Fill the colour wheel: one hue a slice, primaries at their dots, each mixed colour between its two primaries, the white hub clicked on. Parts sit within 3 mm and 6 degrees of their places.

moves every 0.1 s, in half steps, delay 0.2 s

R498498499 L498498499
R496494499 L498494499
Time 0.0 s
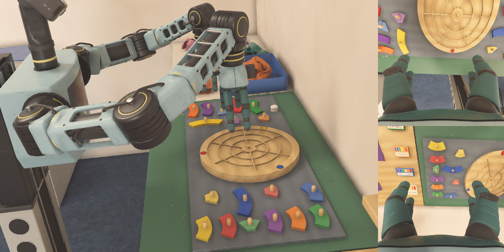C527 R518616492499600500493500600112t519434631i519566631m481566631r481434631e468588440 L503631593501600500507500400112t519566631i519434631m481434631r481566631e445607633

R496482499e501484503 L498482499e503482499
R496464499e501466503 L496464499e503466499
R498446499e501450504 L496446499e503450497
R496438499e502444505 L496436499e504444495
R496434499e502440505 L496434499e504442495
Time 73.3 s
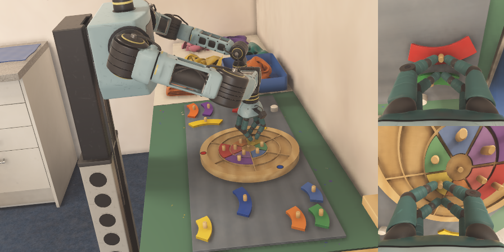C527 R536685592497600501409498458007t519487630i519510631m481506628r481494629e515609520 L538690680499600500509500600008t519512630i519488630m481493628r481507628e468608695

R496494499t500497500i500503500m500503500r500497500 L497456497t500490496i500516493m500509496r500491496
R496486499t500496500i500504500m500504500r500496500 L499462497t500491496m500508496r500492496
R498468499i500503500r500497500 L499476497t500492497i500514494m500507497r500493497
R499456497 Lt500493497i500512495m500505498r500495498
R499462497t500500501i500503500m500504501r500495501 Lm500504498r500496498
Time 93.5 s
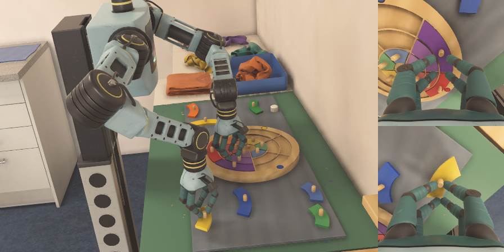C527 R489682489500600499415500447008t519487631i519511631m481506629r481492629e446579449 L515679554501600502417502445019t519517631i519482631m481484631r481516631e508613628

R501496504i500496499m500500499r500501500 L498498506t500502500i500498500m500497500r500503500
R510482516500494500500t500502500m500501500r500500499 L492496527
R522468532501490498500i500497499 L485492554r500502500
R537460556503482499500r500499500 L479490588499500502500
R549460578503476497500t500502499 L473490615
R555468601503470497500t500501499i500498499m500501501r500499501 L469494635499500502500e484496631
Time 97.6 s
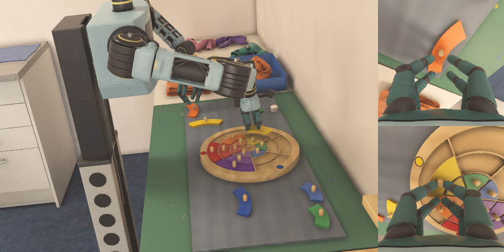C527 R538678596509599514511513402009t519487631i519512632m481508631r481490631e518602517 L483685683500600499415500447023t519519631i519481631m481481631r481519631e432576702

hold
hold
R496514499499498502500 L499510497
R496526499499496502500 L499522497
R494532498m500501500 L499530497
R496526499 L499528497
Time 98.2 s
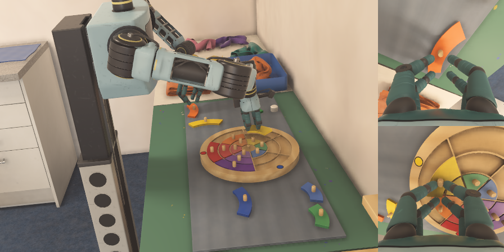C527 R538679596509599514511513402009t519487631i519512631m481508630r481490630e517602517 L483685683500600499415500447023t519519631i519481631m481481631r481519631e433576702

R495518496 L498520499
R494512492 L499512497t500495500i500506500m500504500r500495500
R491508489m500499500
R492504487498500499500 Lt500495500m500504500
R496500492491500503500 Lt500496500i500504500m500504500r500495500
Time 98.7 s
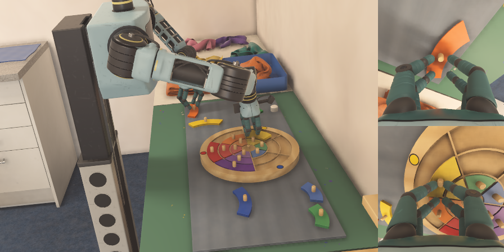C527 R538684596508599514513513402009t519487631i519512631m481509630r481490630e517604518 L483691683500600499415500447021t519519631i519481631m481481631r481519631e437578703

R498498499482500509500 L498498499t500499500i500502500m500501500r500499500
R503498505475500513500 L498496499t500495498i500508497m500507498r500493498
R501500509475500513500 L498494499t500491496i500515494m500513495r500487495
R500502506m500501500 L499488497t500489496i500516493m500515494r500485494
R499504504i500499499 L499480497t500491497m500510496r500490496
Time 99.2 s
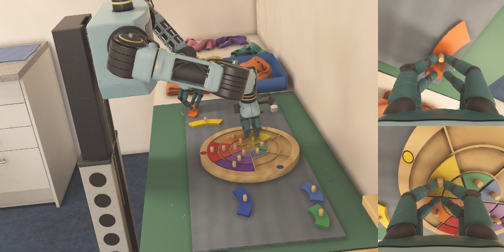C527 R537684595504600507512506401009t519487631i519512631m481508630r481490630e516604522 L483691683500600499415500447010t519513631i519487631m481486631r481513631e437579703

R498502499500500500500t500501500i500499500m500501500 L497468495i500513494m500506497r500494497
Rt500499500i500501500r500499500 L497458495t500493497i500512495m500504498r500496498
R499494497t500496500i500503500m500503500r500496500 L497458497t500494498i500510496m500502499r500498499
R499486497t500494500i500505500m500505500r500494500 L496464499t500495498i500508497m500501500r500499499
R499468497t500496500i500506500m500507500 L498476499m500501500
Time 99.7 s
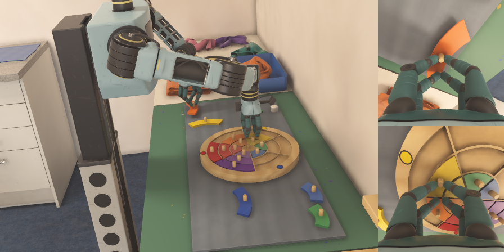C527 R537685596500600500512500401010t519486631i519512632m481509630r481490630e516604527 L483686683500600500415500447007t519512631i519489631m481493628r481506628e434577702

R499456497t500499500i500504500 Lt500496498i500507497m500500501r500499500
R499462497r500498501 Lr500500501
Rm500502501 Lt500496499
Lm500501499r500499499
Rr500499500 Lt500495499
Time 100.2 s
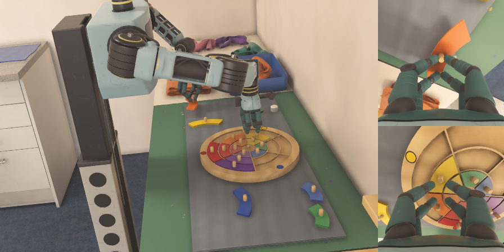C527 R538680596501600500512500401020t519482631i519518632m481516631r481484631e517602525 L483682683500600499415500447008t519512630i519488631m481492629r481507629e431574702

Rm500501500 Lt500495498m500500499r500500499
Ri500499500 Lt500496498i500506498m500499500r500501500
R505496485500504500500t500498500i500501500m500502500r500498500 L502490488500492500500t500497499i500505499
R514494460500512500500m500502500r500498500 L508472467500476500500t500496499i500506498
R526492429500522500500 L518460436502454501500t500494498i500509496m500503499r500497499
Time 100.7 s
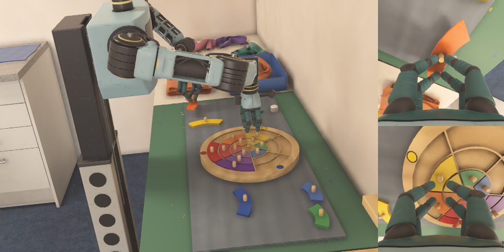C527 R538679596500600500512500401020t519482631i519518632m481517631r481483631e517601525 L483682683500600499415500447008t519512631i519488631m481492629r481507629e431574702

R536492398500532500500 L526456403504430501500
R546494374500538500500 L534464377504410501500i500509497
R551498357500544500500 L540474357506396502500t500495498i500508497m500501500r500499500
R556500348500548500500 L546486345506386502500i500507497
R558498346500550500500 L553492336506382500500t500496499i500507498m500500501r500500501
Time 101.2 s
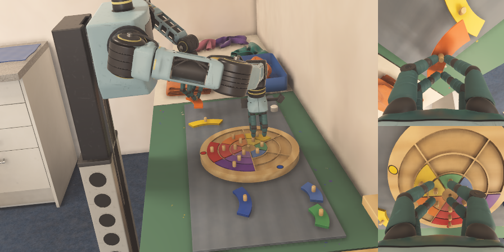C527 R543677582501600500497500400022t519480631i519519632m481519631r481481631e518600513 L487675669499600501438500422007t519512631i519488631m481492629r481506628e435577703

R561496345500550500500 L558496334506382500500i500506498m500499500r500501500e692578461
R561496345498548499500 L558498334507382498500r500501500
R561498345498548499500 L557500336508382496500t500497499i500505498m500498500r500502500
R560502347498550499500 L557500338509382497500t500498499i500504499m500498501r500502501
R557512358500546500500 L556504346508388496500m500497501r500502501
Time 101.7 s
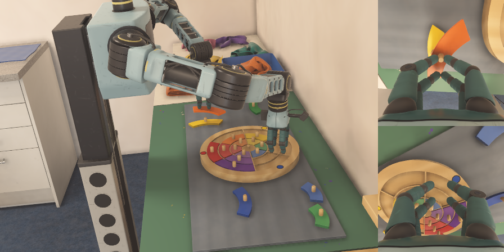C527 R556677551501600500463501407023t519480631i519519632m481519631r481481631e514598491 L499674637496600504513504401008t519512631i519488631m481492629r481507629e469592699

R549526375500540500500 L552508361508400496500m500498501
R539536401500532500500 L543512388506418495500t500497499i500505498m500499500
R526538429498522499500 L534512416504438495500m500501500r500499500
R516530457498514499500 L522510448501458496500i500506498
R507518479 L510506474
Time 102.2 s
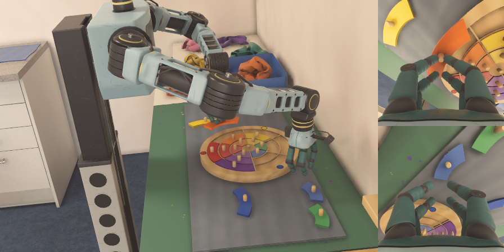C527 R567681524500600501437501422023t519480631i519519632m481519631r481481631e509598482 L511675608494600508577509436009t519512631i519488632m481489630r481509630e495606677

L503502490
Li500505498
Li500504498r500501500
Lm500499500
Lt500498499i500504499
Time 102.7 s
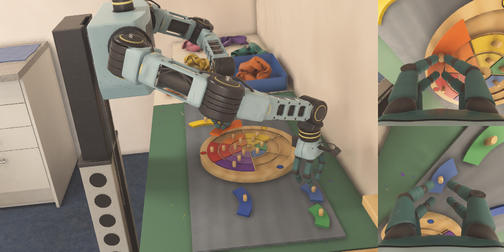C527 R570685518500600500432500426023t519480631i519519632m481519631r481481631e508600483 L514677601494600507587509452008t519512631i519488631m481490630r481508630e499609671

hold
L497500503t500497499i500505498m500501500
R497498503 L497500503500498500500t500496498i500507497m500502499r500498499
L497500503t500495499m500503499
hold
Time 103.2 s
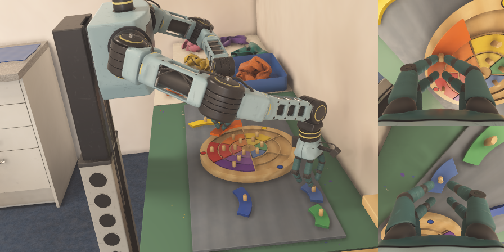C527 R570685518501600500432500426023t519480631i519519632m481519631r481481631e508600483 L514677601494600507587508452009t519512631i519488631m481489630r481509630e498609671

Lt500495498i500508497m500503499r500497499
Lt500495498m500501499r500498499
Lt500497498i500506498m500499500r500500501
R497500501 L497502501502502501500t500497500i500505499m500498501r500502501
R497510501 L498516499t500497499
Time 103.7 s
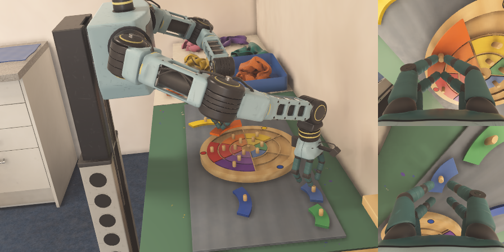C527 R570685519501600500432500426023t519480631i519519632m481519631r481481631e509600483 L514677602494600507587509452008t519512631i519488631m481492629r481507629e498609671

R497522501 L499532497503504503500t500496499i500506498m500500501r500500499
R497530501 L499536497503504503500m500499500r500501500
R499530502 L499530497t500498499i500505498
R500520500 L501518496i500504498m500498500r500502501
R498512499t500506500i500494500m500494500r500505500 L502510494r500502501e507498490
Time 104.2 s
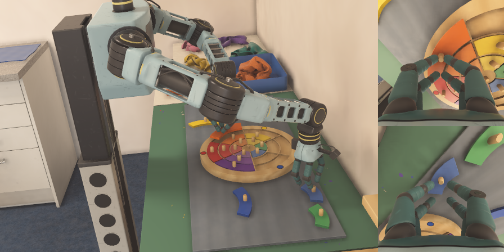C527 R570688519500600500432500426023t519480631i519519632m481519631r481481631e509601484 L514681601493599509587511451008t519512631i519488632m481491630r481508629e499611669

R497504501 L503506490i500503499
Ri500494500r500505500 L503504490499500497500t500496499i500505498m500501500r500499500
Rt500503499i500495498m500496499r500504499 L502502494490500493500i500507497m500502499r500498499
Rt500508497i500487495m500488496r500512496 L497500501483500488500m500503499r500497499
Rt500502499i500496499m500497499r500503499 L494500506476500484500i500506498m500502500
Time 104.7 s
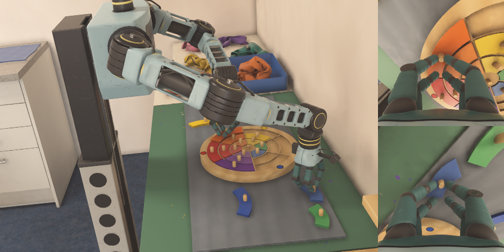C527 R570691519500600500432500426012t519486631i519514632m481514631r481485631e509603485 L514684600492599509586511450009t519512631i519488631m481489630r481510630e500611667

R495494503t500505499i500492498m500494498r500506498 L493502510476500484500m500500501r500499500
R496488501t500508497i500488495m500493497r500507497 L493504508t500497499i500504499m500499501r500501501
R497480501i500487494m500492496 L496504505493500496500t500498499i500503499
R498468499i500488495m500494498 L497504501500500500500t500499500i500501500r500501500
R499460497t500506498i500490496m500497499r500503499 Lt500501500i500499500m500500499
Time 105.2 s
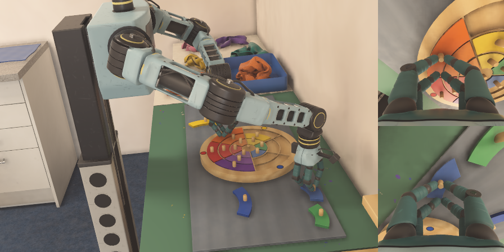C527 R570690519501600500432500426008t519488631i519511631m481507629r481493629e509602485 L514684601502600496586497450008t519512631i519488631m481491630r481508629e494611675

R498458499t500505498i500491497m500498499r500502499 L498494499t500503500i500497500m500497500r500503500
R496462501i500492497m500498499 L497486501t500505500i500495500m500495500r500505500
R496474501t500504499i500493498m500499500r500501500 L497470501m500496500
L497458501m500496501r500505501
Rm500499500r500500501 L497464501m500497501r500504501
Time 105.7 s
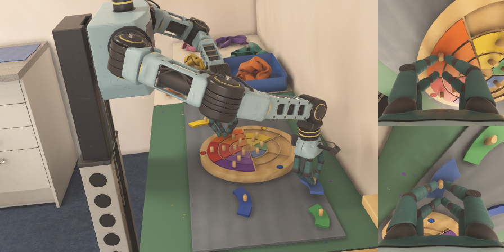C527 R570683519501600500432500426008t519488631i519511631m481506629r481493629e508599482 L514684601501600496586497450014t519515631i519485632m481489630r481510630e494610675

Rt500504499i500494498m500501500 L497478501m500497501r500504501
Rt500503499i500495498r500499500 Lm500497501
Rt500502499i500496498m500502500r500498500
Ri500497499m500502501
Rm500502501r500497501 Lr500501500
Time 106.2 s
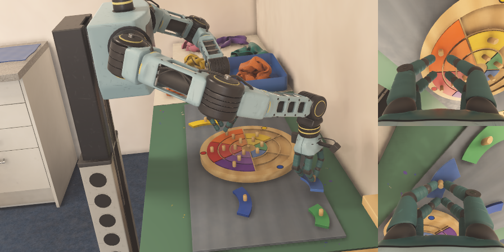C527 R569682519501600500432500426008t519487631i519512632m481508629r481492630e508599482 L514678601502600496587497450020t519518632i519482632m481484631r481516631e495608676

R493492508498506499500i500496498m500501500r500499500 L496498507500492500500t500502499i500498499m500497500r500503500
R488478519499514497500t500504499i500494498m500499500r500501500e506484500 L491496522499474502500
R478466537497528497500m500498499r500502499e503480497 L485494541499454502500m500498500
R469460559495544496500i500493498m500497499r500503499e509478505 L480492559499434502500
R459464577494558494500e512488514 L476492576501416503500
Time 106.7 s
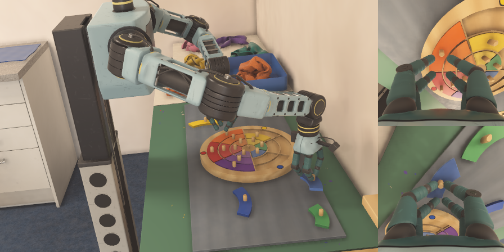C527 R569681520501600499430500428009t519487631i519512631m481509630r481490630e508598482 L514678602501600496589497454022t519519631i519481631m481481631r481518631e494608677

R454472593492568493500t500503499i500494498m500499500r500501500 L475492588501404503500
R450482602492576491500i500496498m500501500r500499500 L474494599501398504500
R446488607493582489500t500502499m500502501r500498501 L472498604503394505500
R443496608493584487500i500497499m500503501r500497501 L469504608503394505500
R440502607494586486500 L469510608505392504500
